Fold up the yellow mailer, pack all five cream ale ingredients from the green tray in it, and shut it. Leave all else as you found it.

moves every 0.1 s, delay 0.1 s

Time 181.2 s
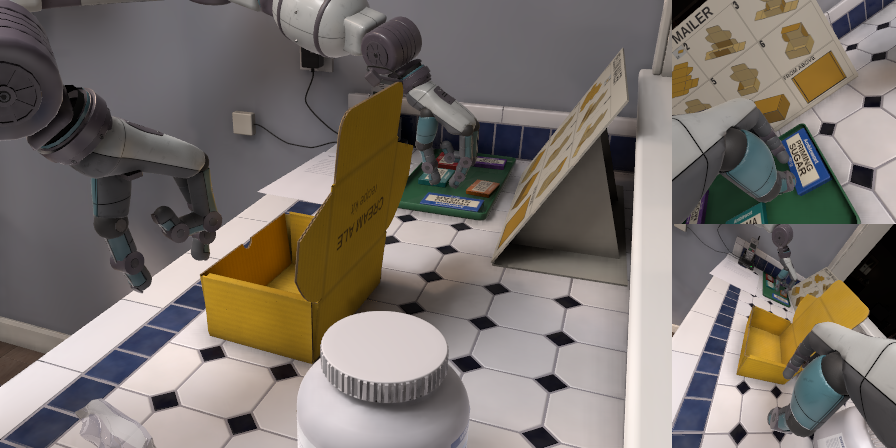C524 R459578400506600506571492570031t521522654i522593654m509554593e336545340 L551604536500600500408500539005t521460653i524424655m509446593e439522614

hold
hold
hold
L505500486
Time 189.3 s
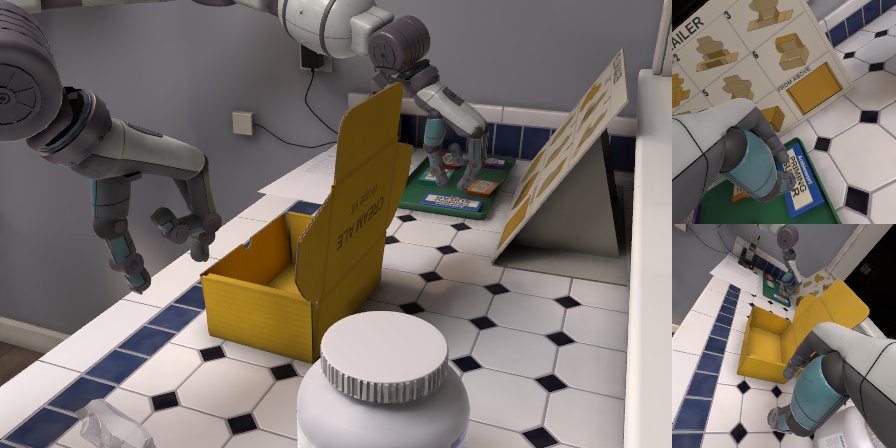C524 R459578400506600506571492570031t521522654i522593654m509554593e336546340 L554606529500600500408500539005t521460653i524424655m509446593e443523608

L500508502
L500506501
L500506500
L500506501
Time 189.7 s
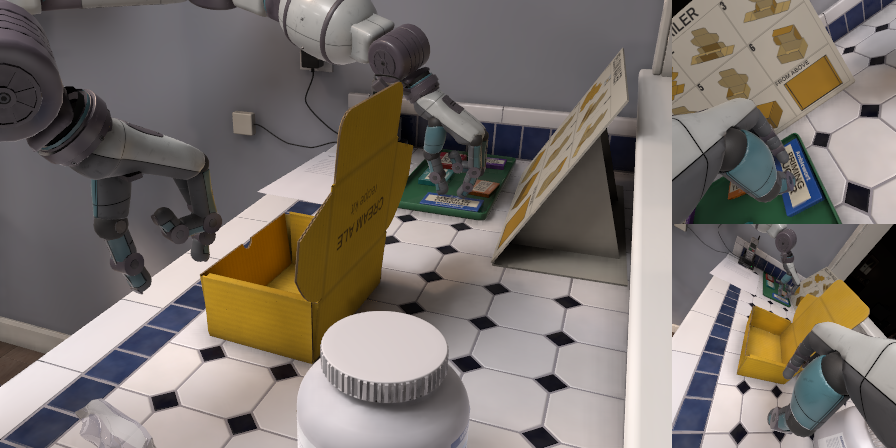C524 R459578401506600506571492570031t521522654i522593654m509554593e336546340 L554609530500600500408500539005t521460653i524424655m509446593e443525608

L498504504e499498502
L497501508
L496501510
L496501511
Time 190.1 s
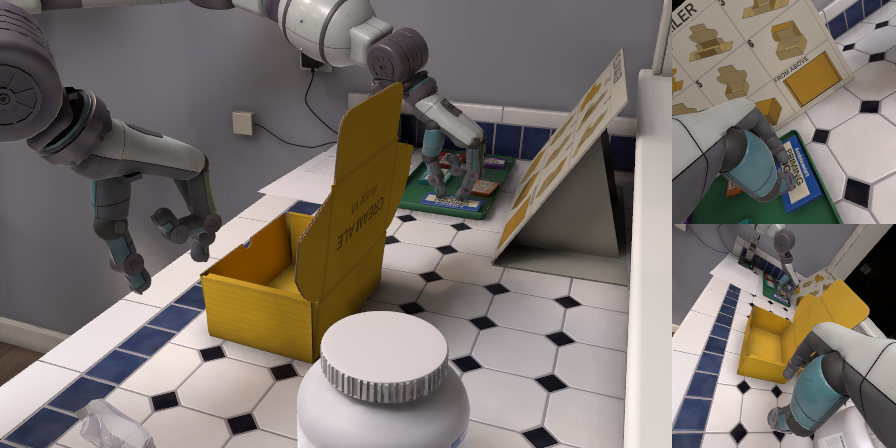C524 R459578400506600506571492570031t521522654i522593654m509554593e336546340 L553610532500600500408500539005t521460653i524424655m509446593e442524610

L496501511
L496500510
L497495506
L499488502
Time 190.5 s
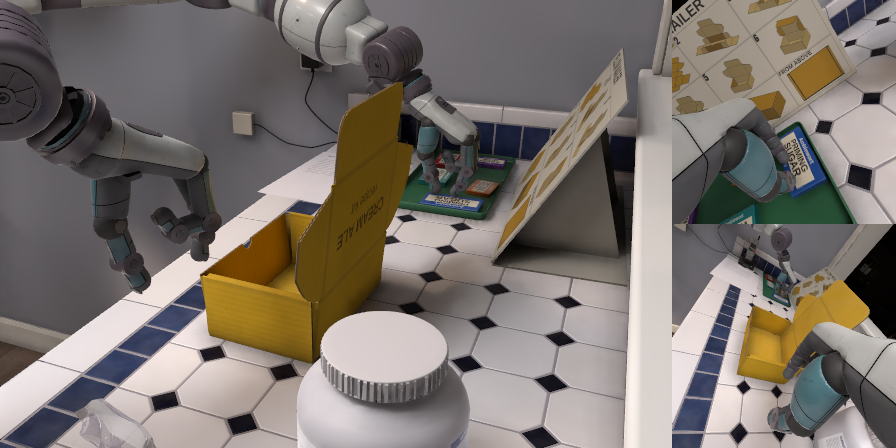C524 R459578401506600506571492570031t521522654i522593654m509554593e336546340 L552609536500600500408500539005t521460653i524424655m509446593e440524613

L501484500
L500485499
L499491500
hold
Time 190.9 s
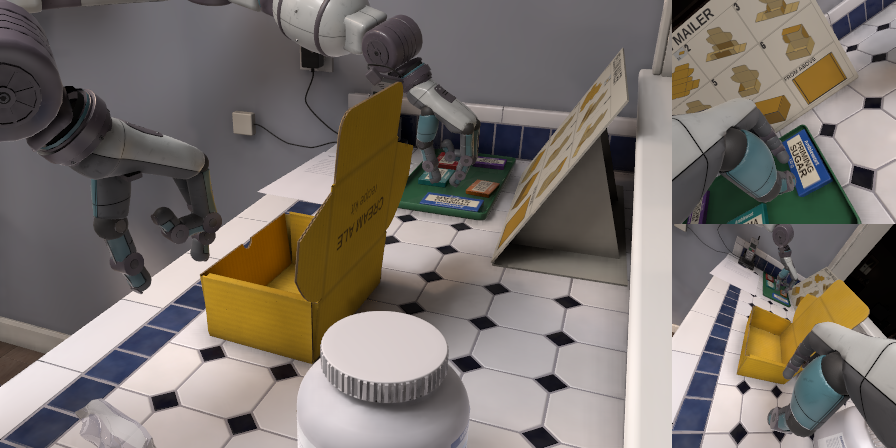C524 R459578400506600506571492570031t521522654i522593654m509554593e336546340 L552603536500600500408500539005t521460653i524424655m509446593e439523614

hold
hold
hold
L505500485
L509500473e514497479
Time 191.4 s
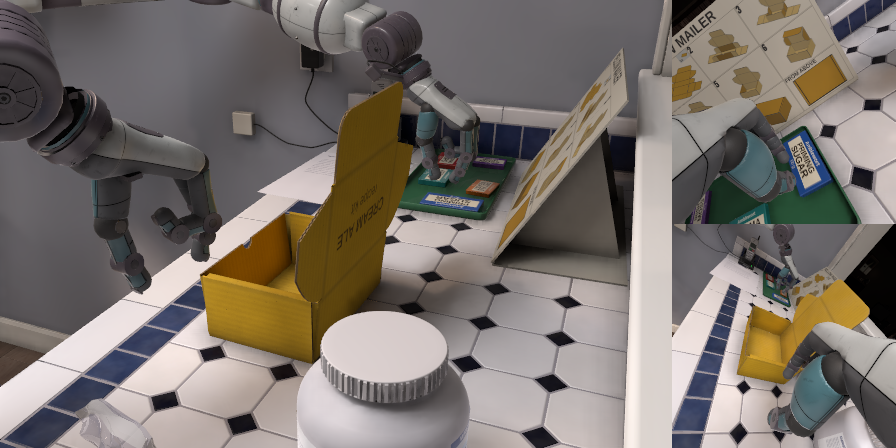C524 R459578401506600506571492570031t521522654i522593654m509554593e336546340 L552604536500600500408500539005t521460653i524424655m509446593e440523613

L507500478
L503500492
L500500500
hold
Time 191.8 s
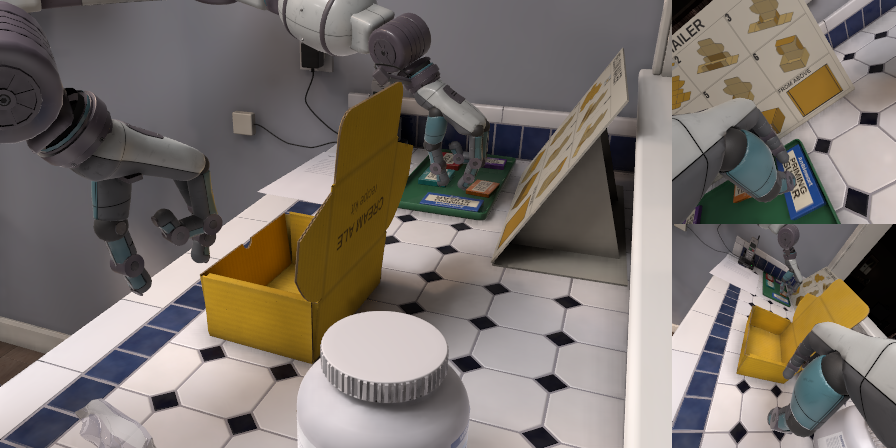C524 R459578400506600506571492570031t521522654i522593654m509554593e336546340 L554604528500600500408499539005t521460653i524424655m509446593e443522608

hold
hold
L500505500
L500508502
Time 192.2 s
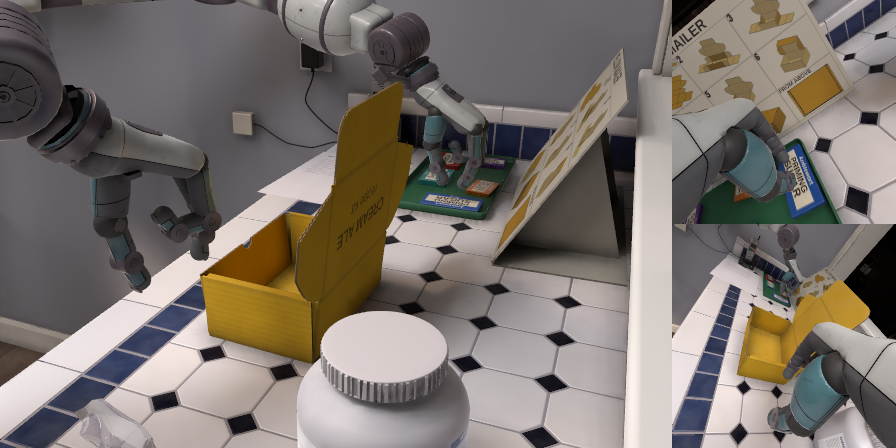C524 R459578401506600506571492570031t521522654i522593654m509554593e336545340 L554603529500600500408500539005t521460653i524424655m509446593e443522608

L501510503
L501509503
L500508502
L500507501
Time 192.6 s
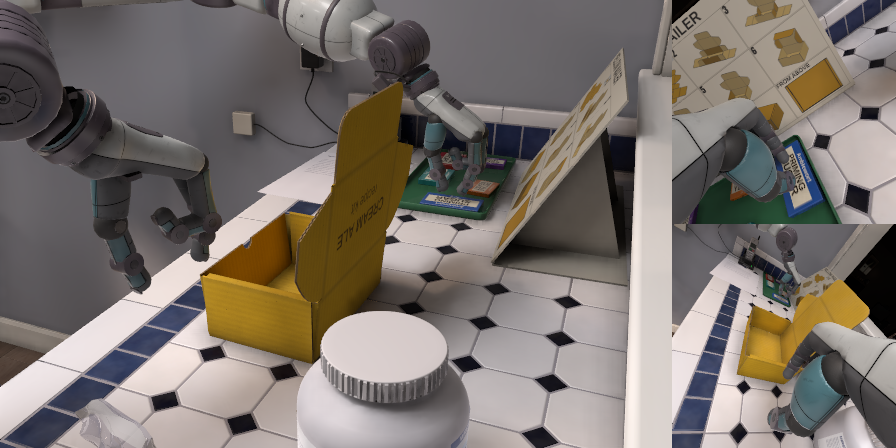C524 R459578401506600506571492570031t521522654i522593654m509554593e336545340 L554608530500600500408500539005t521460653i524424655m509446593e443524608

L500506500
L500506500
L498504504
L497501508
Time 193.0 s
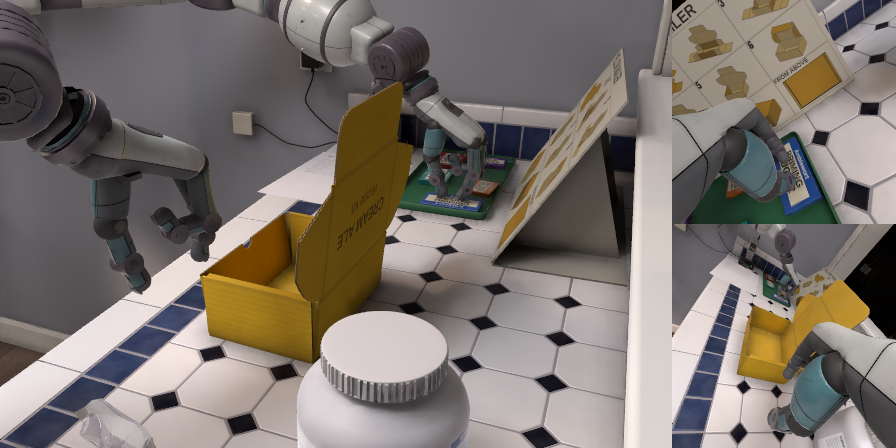C524 R459578400506600506571492570031t521522654i522593654m509554593e336545340 L554610530500600500408500539005t521460653i524424655m509446593e443525608

L496501511
L496501512
L496501511
L496500509
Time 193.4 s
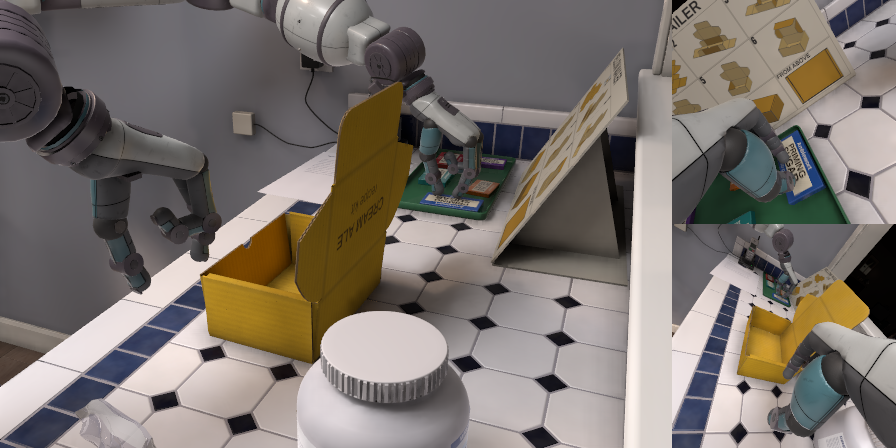C524 R459578401506600506571491570031t521522654i522593654m509554593e336546340 L553610534500600500408500539005t521460653i524424655m509446593e440525612

L497495506
L499489503e498493503
L500484500
L500485499
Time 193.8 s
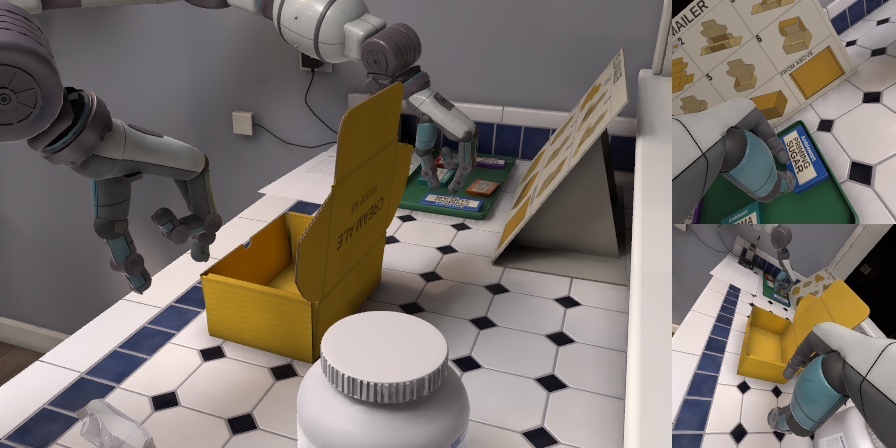C524 R459578401506600506571492570031t521522654i522593654m509554593e336545340 L552607537500600500408500539005t521460653i524424655m509446593e439523614

L500491499
L500497500
hold
L500500500
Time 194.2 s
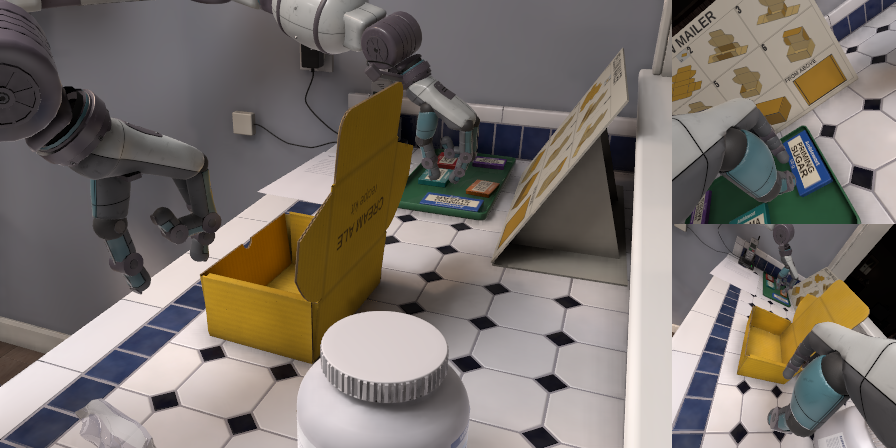C524 R459578400506600506571492570031t521522654i522593654m509554593e336546340 L551604536500600500408500539005t521460653i524424655m509446593e439522614

L501500497
L505499486
L508499475
L507500480
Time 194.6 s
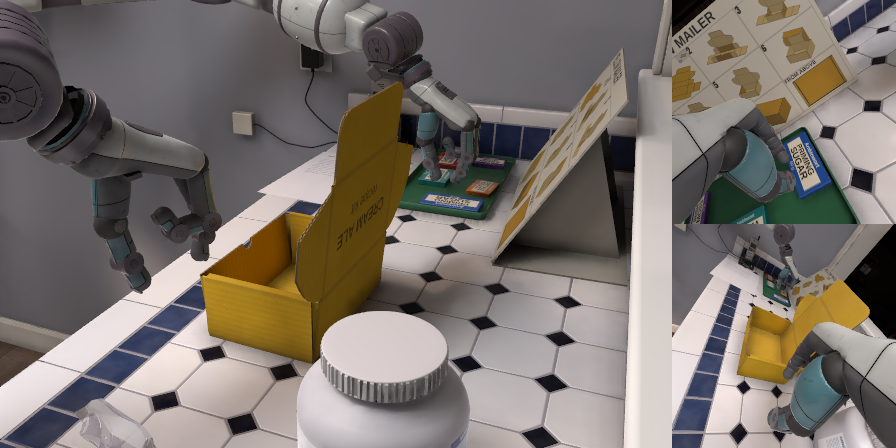C524 R459578401506600506571492570031t521522654i522593654m509554593e336545340 L553603533500600500408500539005t521460653i524424655m509446593e442522610

L503501492
hold
hold
hold
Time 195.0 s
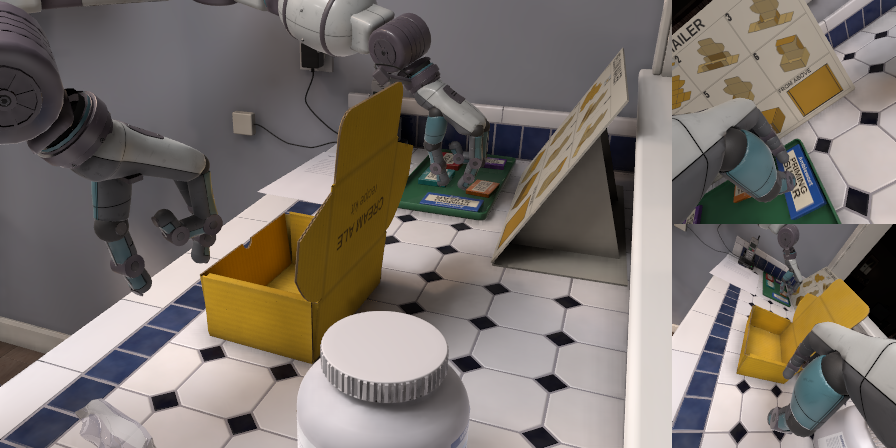C524 R459578400506600506571492570031t521522654i522593654m509554593e336545340 L554603529500600500408500539005t521460653i524424655m509446593e442522609

hold
L501505500
L501508501
L500510501
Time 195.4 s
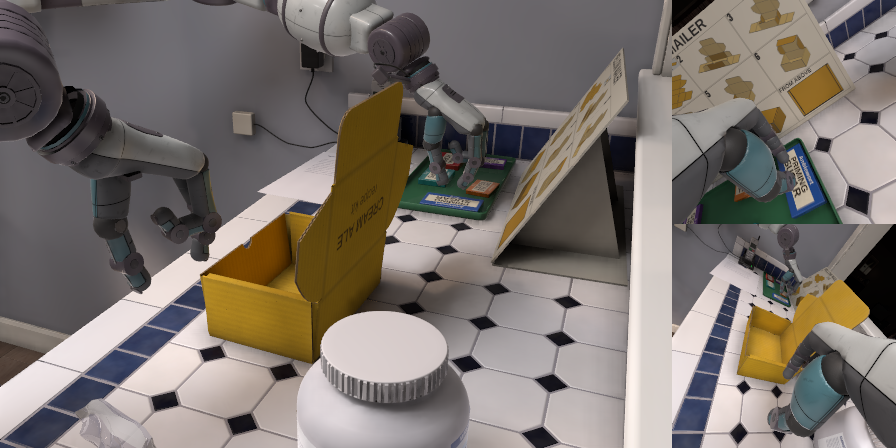C524 R459578400506600506571492570031t521522654i522593654m509554593e336546340 L554605529500600500408500539005t521460653i524424655m509446593e443523609

L500509501
L500508501
L500507500
L500506500e502500498
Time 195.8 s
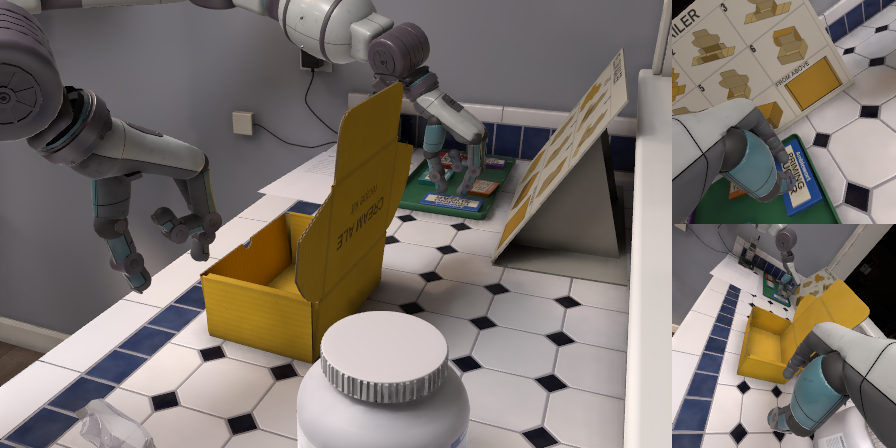C524 R459578401506600506571492570031t521522654i522593654m509554593e336545340 L554609530500600500408500539005t521460653i524424655m509446593e443525608

L500506500e500497499
L499503504e499499502
L497501508
L496501511
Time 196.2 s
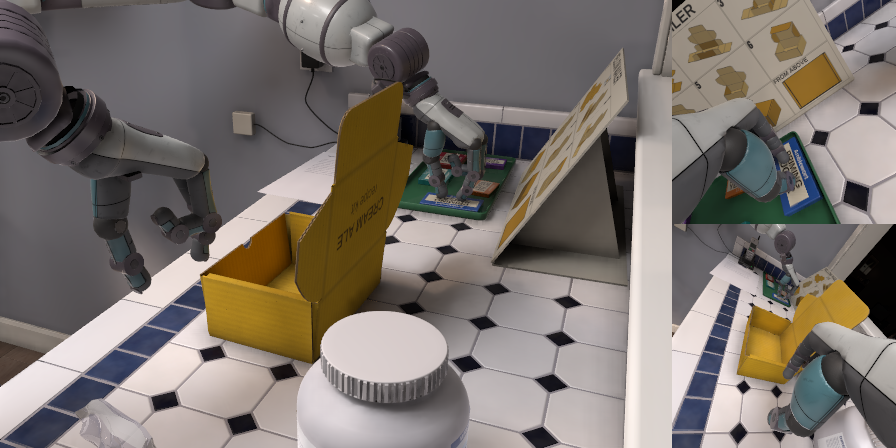C524 R459578400506600506571492570031t521522654i522593654m509554593e336546340 L554610530500600500408500539005t521460653i524424655m509446593e442524609

L496501511
L496501511
L495500510
L497495506
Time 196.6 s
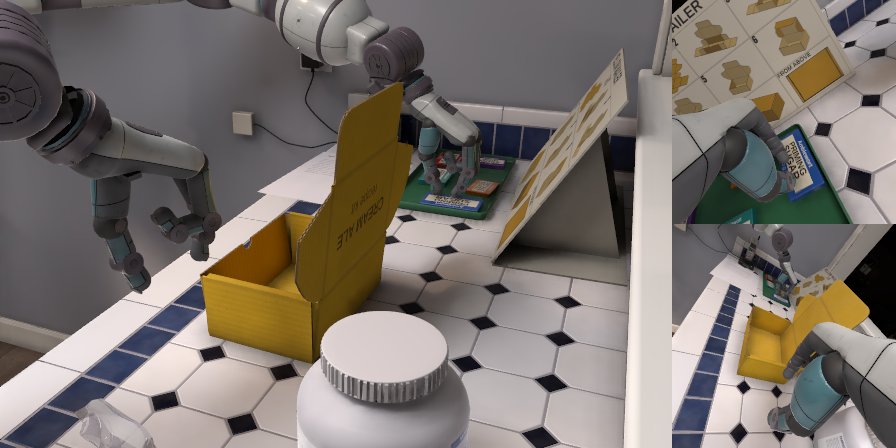C524 R459578401506600506571492570031t521522654i522593654m509554593e336546340 L552610535500600500408500539005t521460653i524424655m509446593e440524613

L499488503
L501484500
L500485499
L500491499
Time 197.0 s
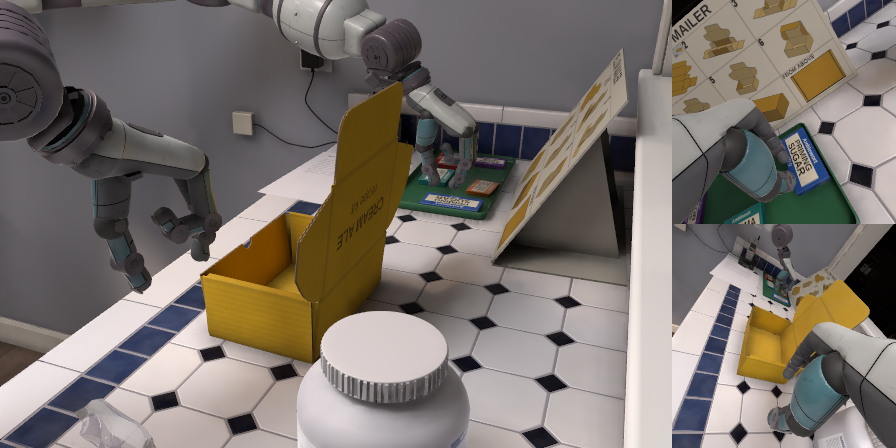C524 R459578401506600506571492570031t521522654i522593654m509554593e336546340 L552605536500600500408500539005t521460653i524424655m509446593e439523614

L500497500
hold
hold
hold
hold
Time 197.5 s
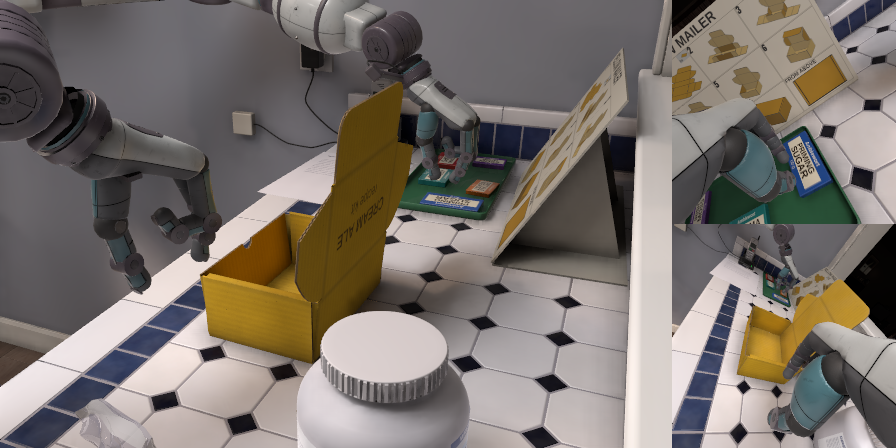C524 R459578400506600506571492570031t521522654i522593654m509554593e336546340 L552603536500600500408500539005t521460653i524424655m509446593e439523614

hold
L500500501
hold
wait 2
L505500485
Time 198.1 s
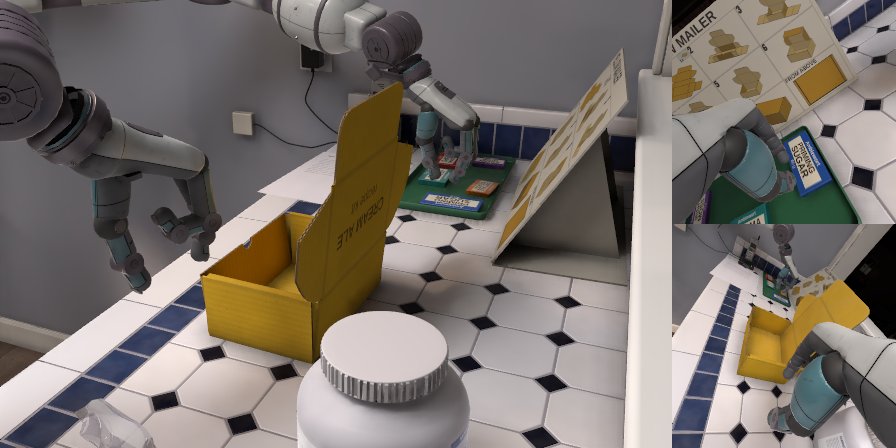C524 R459578401506600506571492570031t521522654i522593654m509554593e336546340 L552603536500600500408500539005t521460653i524424655m509446593e439523614

L509500474e513496480
L507500478
hold
L500500500
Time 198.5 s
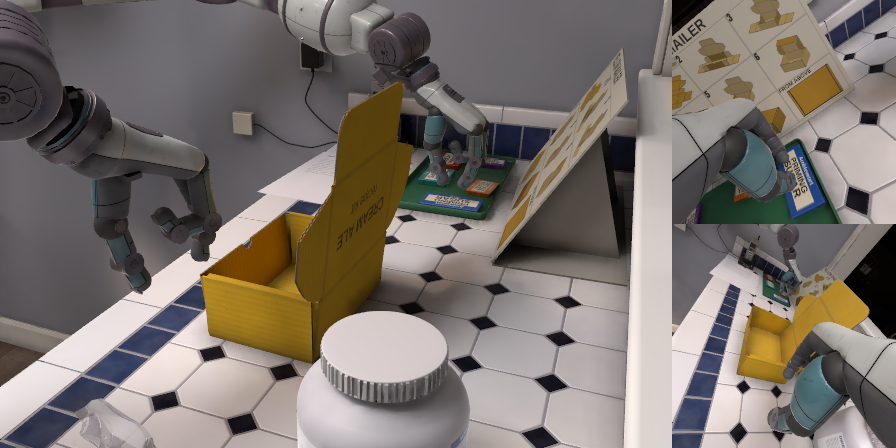C524 R459578400506600506571492570031t521522654i522593654m509554593e336546340 L554604529499600500408499539005t521460653i524424655m509446593e443522608

hold
hold
hold
L500504499
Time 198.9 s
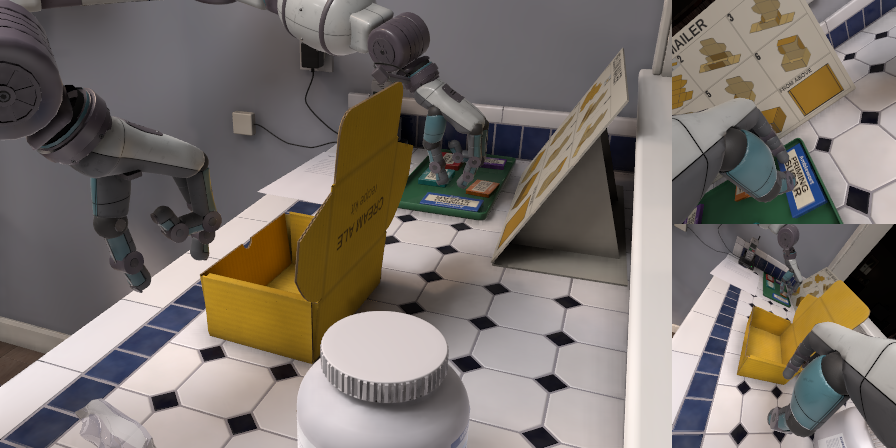C524 R459578401506600506571492570031t521522654i522593654m509554593e336546340 L554603529500600500408500539005t521460653i524424655m509446593e443522609

L500508501
L500510502
L500509503
L500508502
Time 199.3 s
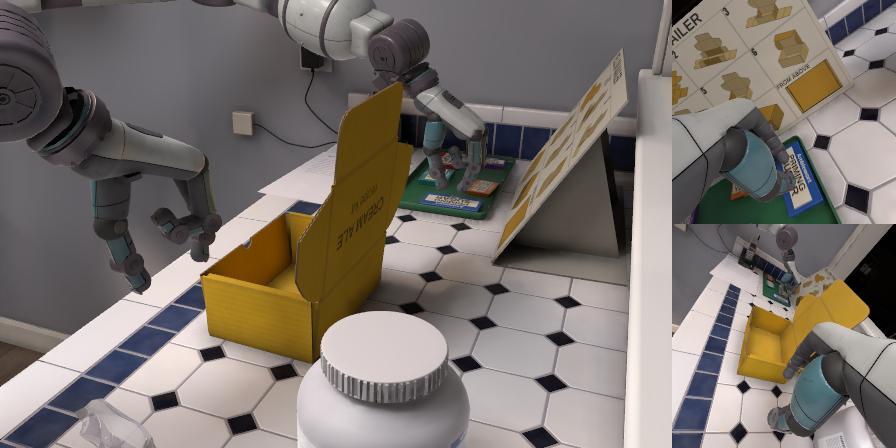C524 R459578401506600506571492570031t521522654i522593654m509554593e336546340 L554607530500600500408500539005t521460653i524424655m509446593e443523608

L500507501
L500506499
L500506500
L499504504
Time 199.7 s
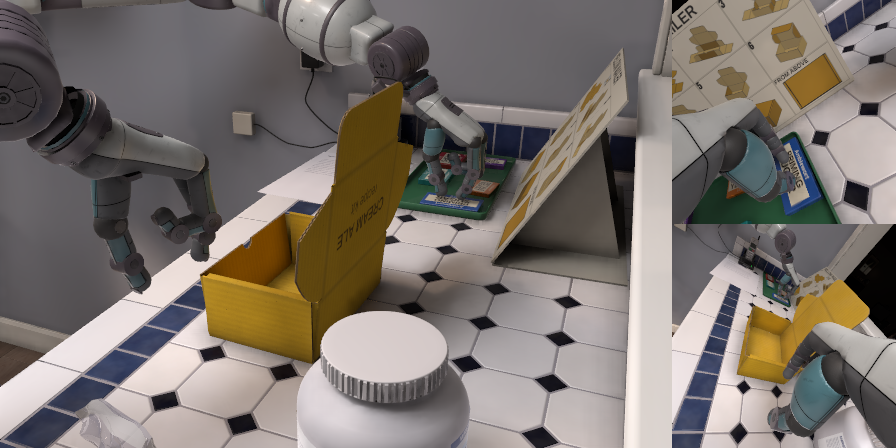C524 R459578400506600506571492570031t521522654i522593654m509554593e336546340 L554610530500600500408500539005t521460653i524424655m509446593e443524608

L497502509
L495501511
L495501512
L495501511
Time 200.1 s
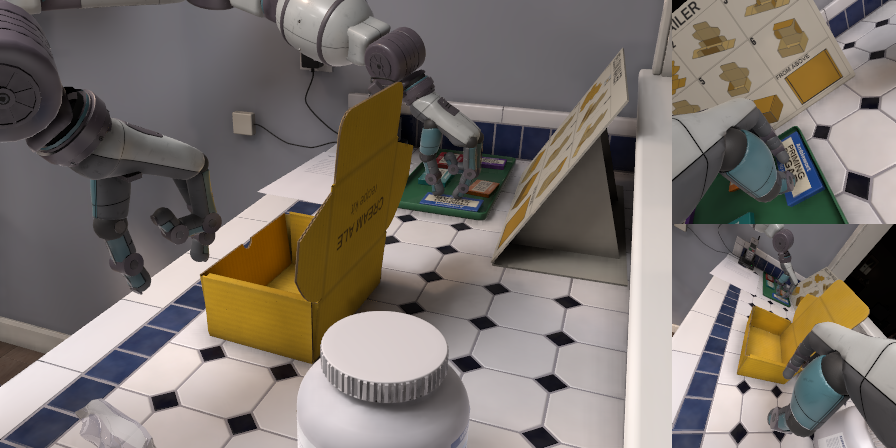C524 R459578401506600506571491570031t521522654i522593654m509554593e336546340 L552610534500600500408500539005t521460653i524424655m509446593e441525611

L496500509
L498495506
L500489503
L500484500
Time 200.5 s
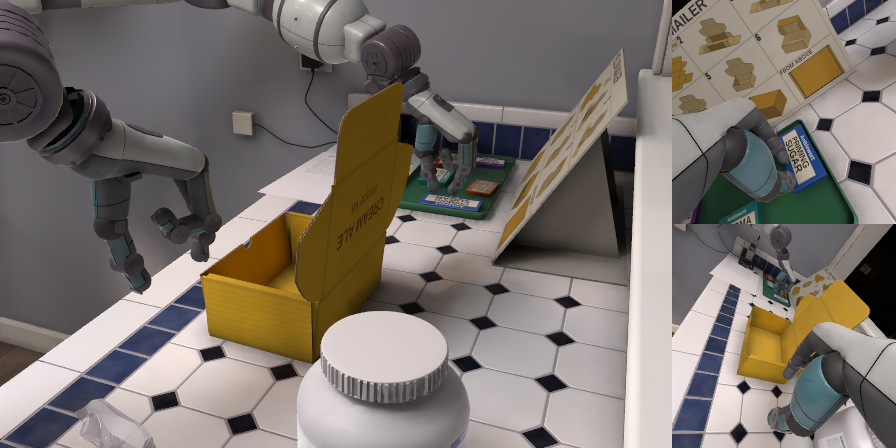C524 R459578401506600506571492570031t521522654i522593654m509554593e336546340 L551608537500600500408500539005t521460653i524424655m509446593e439524614

L500485499e499492501
L500490499
hold
hold
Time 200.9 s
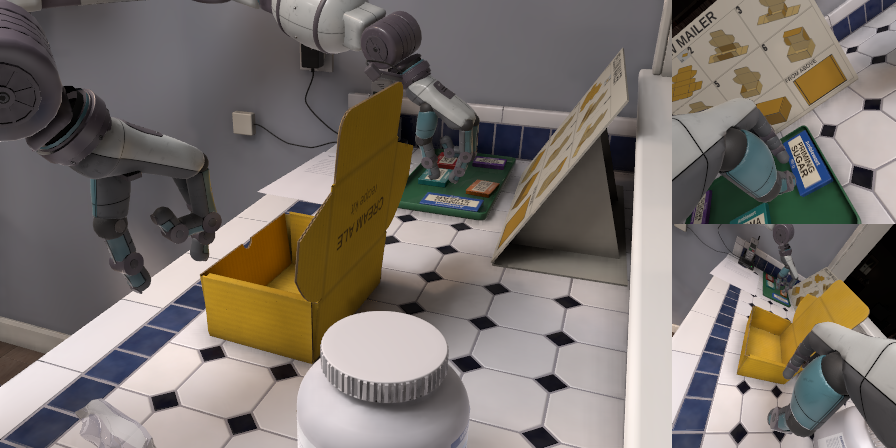C524 R459578400506600506571492570031t521522654i522593654m509554593e336546340 L551604536500600500408500539005t521460653i524424655m509446593e439522614

hold
L505500486
L509500475
L508500479
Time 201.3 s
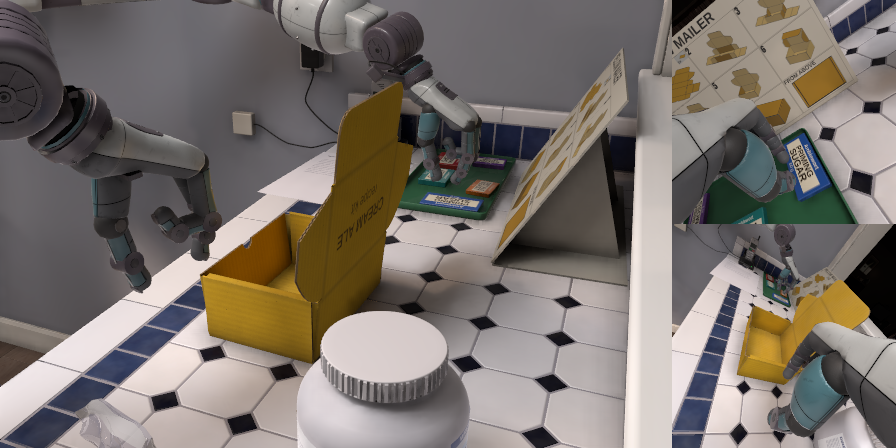C524 R459578401506600506571492570031t521522654i522593654m509554593e336545340 L554603530500600500408500539005t521460653i524424655m509446593e441522610

hold
hold
hold
hold
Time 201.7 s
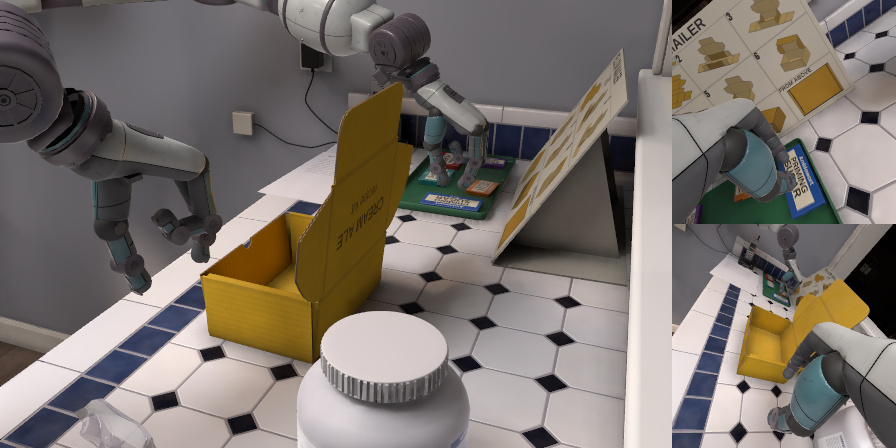C524 R459578401506600506571492570031t521522654i522593654m509554593e336546340 L554603530500600500408500539005t521460653i524424655m509446593e442522609

hold
L500505499
L500508501
L500509502
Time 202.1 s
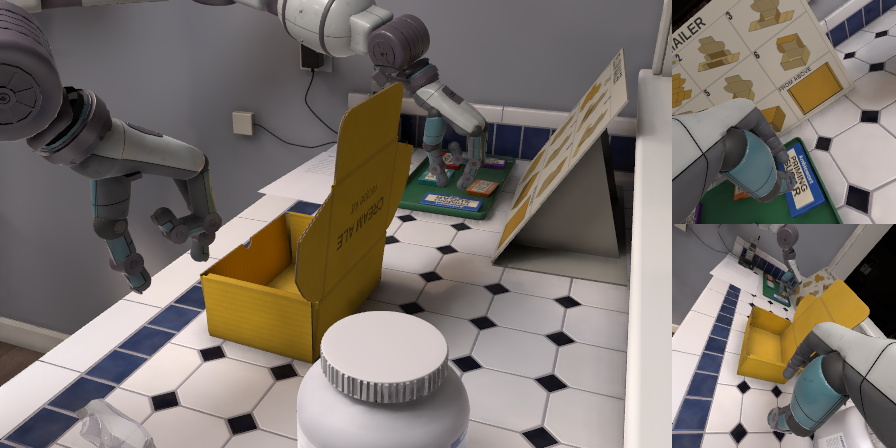C524 R459578400506600506571492570031t521522654i522593654m509554593e336546340 L554605529500600500408500539005t521460653i524424655m509446593e442523609

L501508503
L501508502
L500507500
L500506499
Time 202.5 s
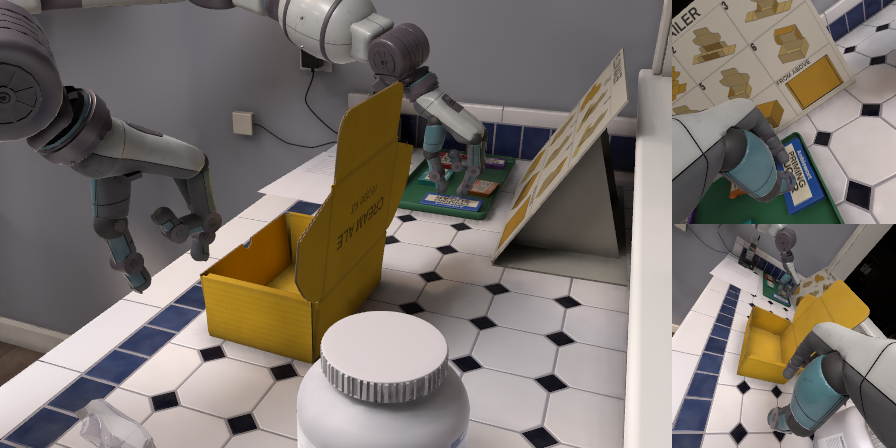C524 R459578401506600506571492570031t521522654i522593654m509554593e336546340 L554609530500600500408500539005t521460653i524424655m509446593e443524609

L500506500
L499504504
L497501508
L495501511
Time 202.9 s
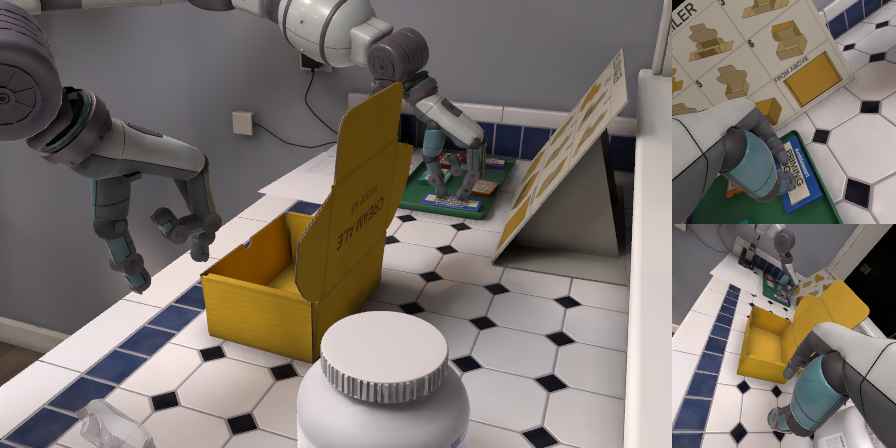C524 R459578400506600506571492570031t521522654i522593654m509554593e336546340 L553610532500600500408500539005t521460653i524424655m509446593e442525609

L495501512e495497508
L496501511
L496500509
L498495506
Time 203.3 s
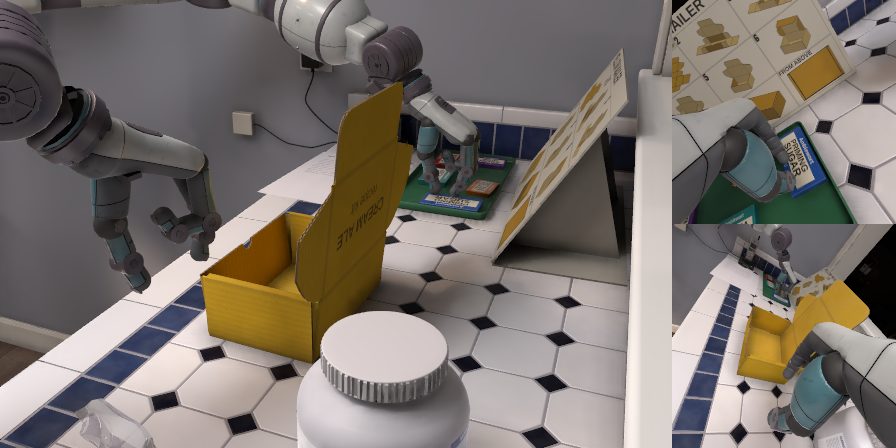C524 R459578400506600506571492570031t521522654i522593654m509554593e336546340 L551610536500600500408500539005t521460653i524424655m509446593e440524613

L500488503
L500484500
L500484499
L499491499
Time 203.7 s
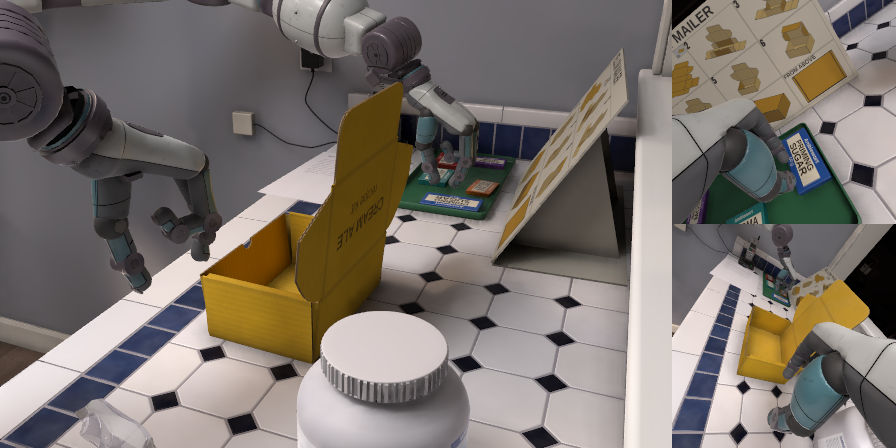C524 R459578401506600506571492570031t521522654i522593654m509554593e336546340 L552604537500600500408500539005t521460653i524424655m509446593e439523614

L500497500
L500501500
hold
L501500497
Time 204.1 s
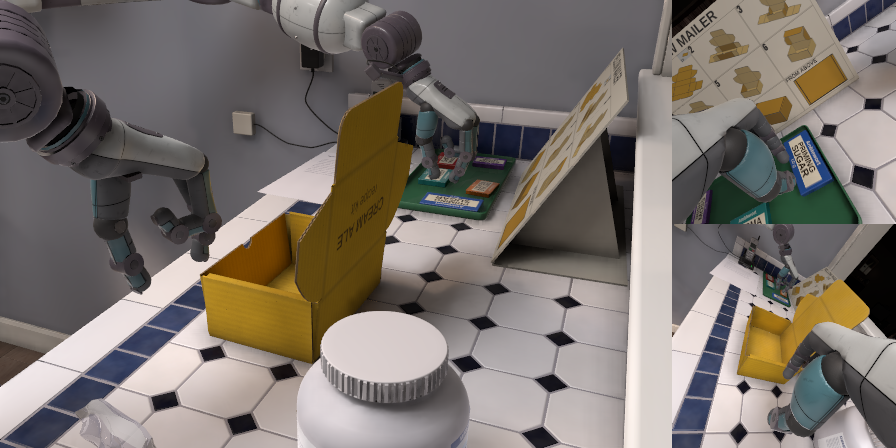C524 R459578401506600506571492570031t521522654i522593654m509554593e336546340 L552604537500600500408500539005t521460653i524424655m509446593e439523615

L505500485
L509500474
L508500479e511498484
Le505497493
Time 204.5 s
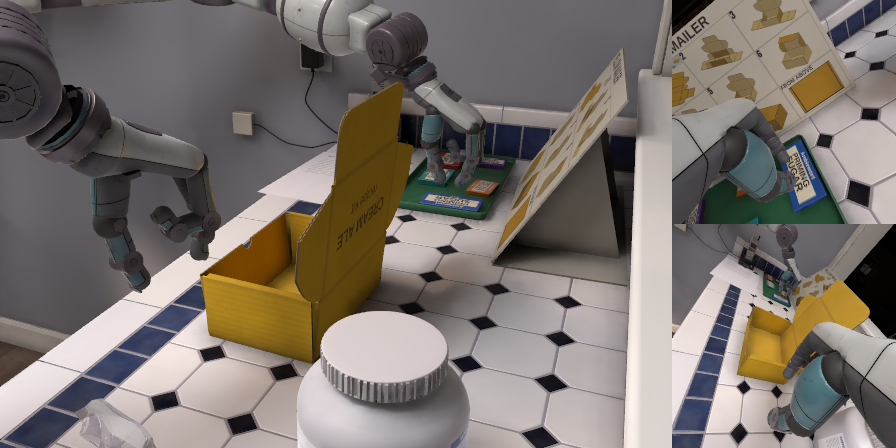C524 R459578400506600506571492570031t521522654i522593654m509554593e336546340 L554604529500600500408499539005t521460653i524424655m509446593e443522609

hold
hold
L499500501
hold
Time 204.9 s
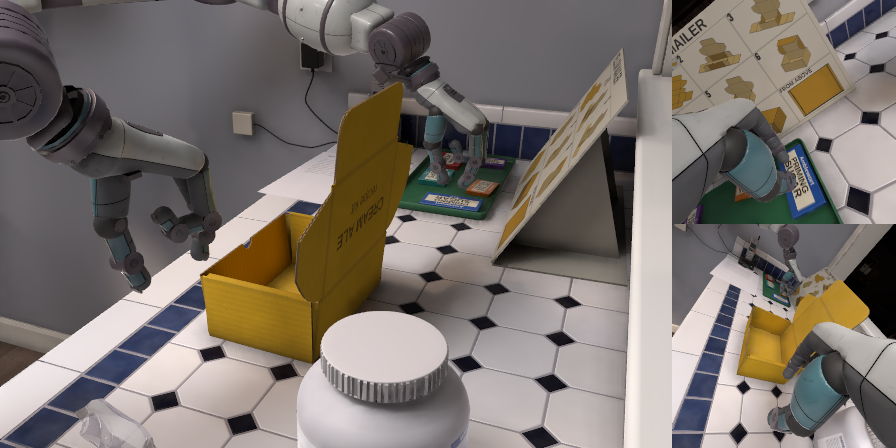C524 R459578401506600506571492570031t521522654i522593654m509554593e336546340 L554603530500600500408500539005t521460653i524424655m509446593e443522609

L500503499
L500506500
L500509502
L500509502
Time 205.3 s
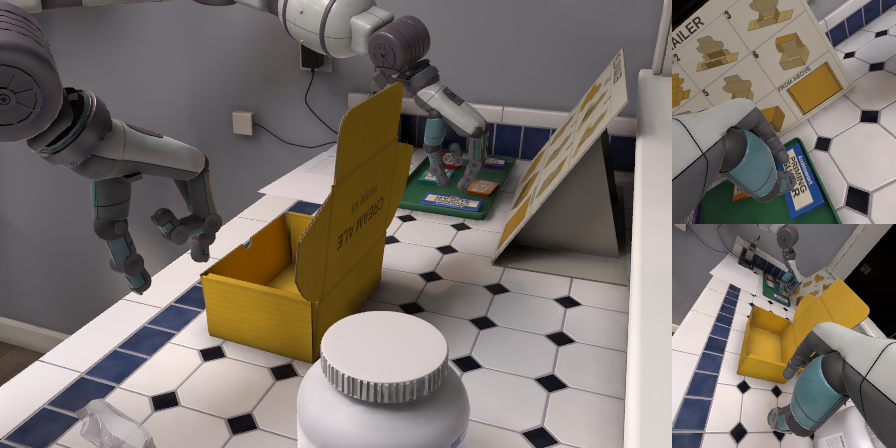C524 R459578400506600506571492570031t521522654i522593654m509554593e336546340 L554606529500600500408500539005t521460653i524424655m509446593e443523608

L500509502
L500507501
L500506500
L500506500
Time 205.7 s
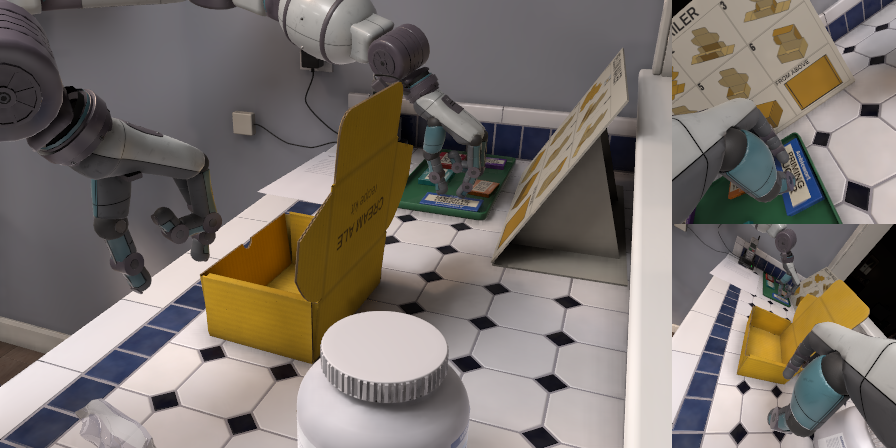C524 R459578400506600506571492570031t521522654i522593654m509554593e336546340 L554609530500600500408500539005t521460653i524424655m509446593e443524608

L499505502
L497503507
L496501510
L495501511
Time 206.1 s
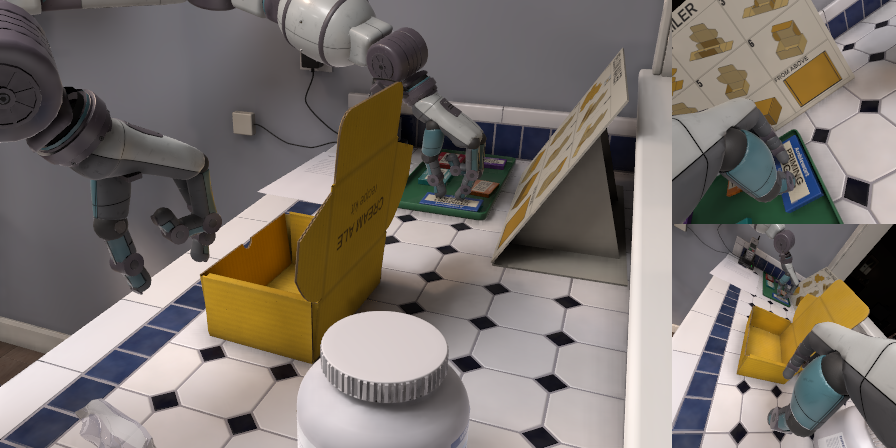C524 R459578400506600506571492570031t521522654i522593654m509554593e336546340 L553610532500600500408500539005t521460653i524424655m509446593e442525610

L495501511
L496501510
L497498508
L499491505e497494504
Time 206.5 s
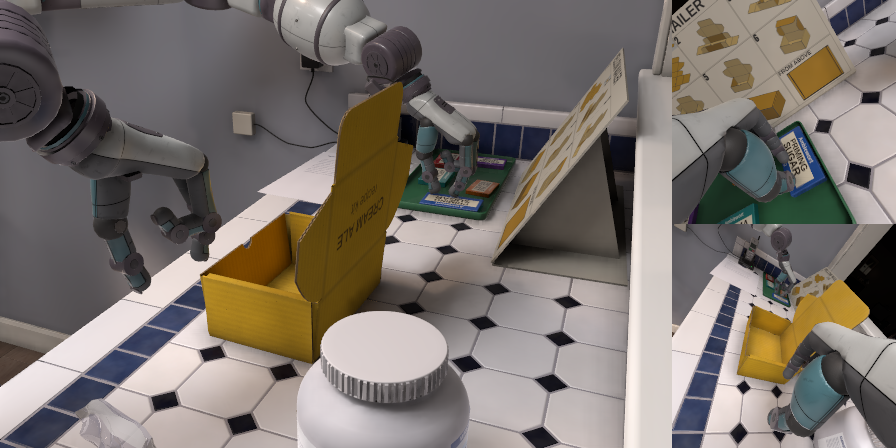C524 R459578400506600506571492570031t521522654i522593654m509554593e336546340 L551610536500600500408500539005t521460653i524424655m509446593e439525614

L500486501e497492503
L500483499e498493502
L499488499
L500494499
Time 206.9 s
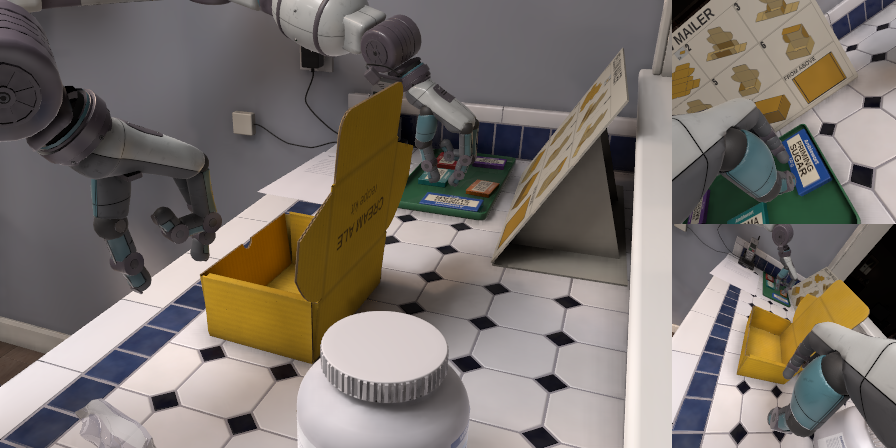C524 R459578400506600506571492570031t521522654i522593654m509554593e336545340 L551604536500600500408500539005t521460653i524424655m509446593e439522615

hold
hold
L500500500
L502499493
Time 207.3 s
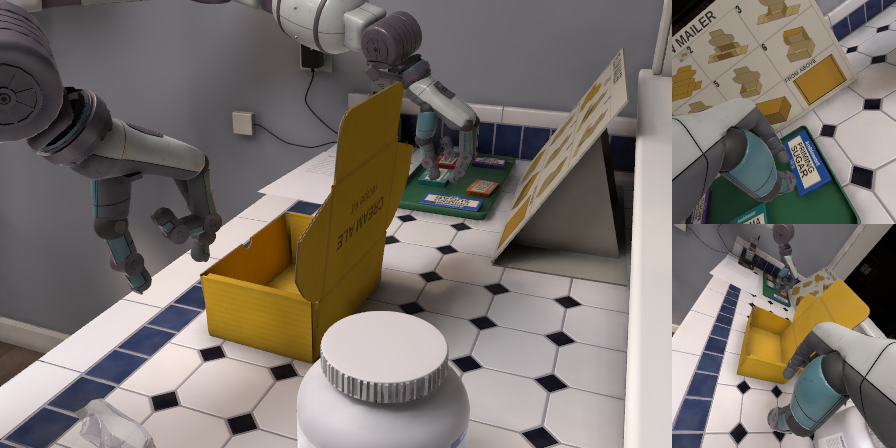C524 R459578401506600506571492570031t521522654i522593654m509554593e336546340 L551604536500600500408500539005t521460653i524424655m509446593e439522614

L506499480
L507500477
L505501487
hold
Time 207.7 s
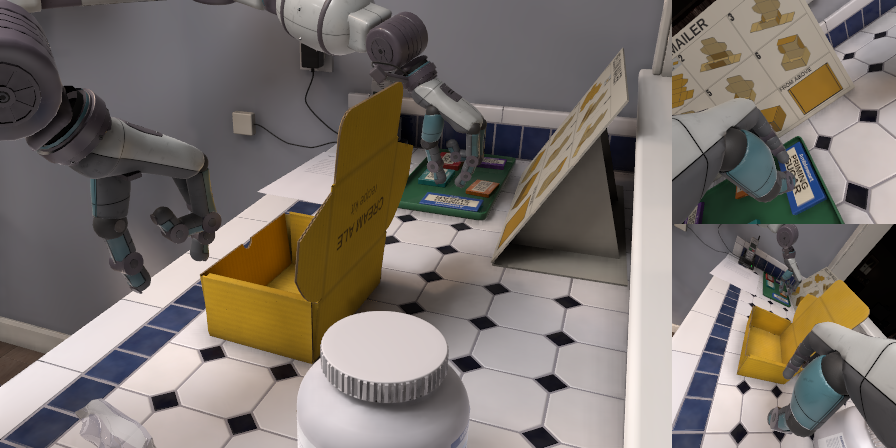C524 R459578400506600506571492570031t521522654i522593654m509554593e336546340 L554603529500600500408499539005t521460653i524424655m509446593e442522609

hold
hold
hold
L500505500
